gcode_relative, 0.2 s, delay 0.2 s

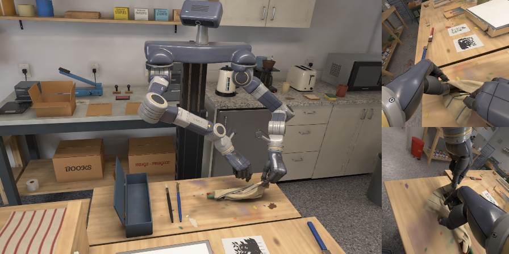R 439 118 65, 0 17 -98, 79 60 11, 21, tips 15 22 124, 15 72 125, 7 44 74, -10 40 66, -21 39 60. L 523 178 93, -1 -37 -93, -99 -11 5, 0, tips 15 -39 125, 18 -53 126, 6 -45 63, -10 -43 56, -22 -42 51. Base. Camera 1336 -342 777, -87 21 -44, 21 98 5

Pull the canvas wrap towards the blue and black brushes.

T1 G91 G1 X2.5 Y2.0 Z-3.8 A0.0 B0.0 C0.0 S21.0
